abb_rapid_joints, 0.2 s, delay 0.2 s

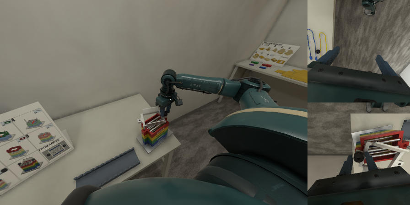R joints 65 67 -68 113 -99 92 -147, 407 -314 166, 0 0 -100, -19 98 0, 37. L joints 91 138 -85 140 -86 94 -88, 131 459 227, 0 0 -100, -100 0 0, 110. Torso joints 440. Base. Head -32 40. Camera 101 -45 577, 65 -41 -64, -53 -85 0
T_ROB_R: MoveAbsJ [64.9,67.3,-67.8,113.1,-98.9,92.5,-147.2], vmax, fine, tool0;
T_ROB_R: g_MoveTo 37.2;
T_ROB_L: MoveAbsJ [91.4,138.4,-85.3,140.4,-86.4,94.3,-88.2], vmax, fine, tool0;
T_ROB_L: g_MoveTo 110.0;
Set_torso [439.7];
Set_base [0.0,0.0,0.0];
Set_head [-32.3,40.0];

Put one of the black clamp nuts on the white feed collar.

T_ROB_R: MoveAbsJ [64.9,67.4,-67.8,113.1,-98.9,92.5,-147.3], vmax, fine, tool0;
T_ROB_R: g_MoveTo 24.2;
Set_base [0.0,0.1,0.0];
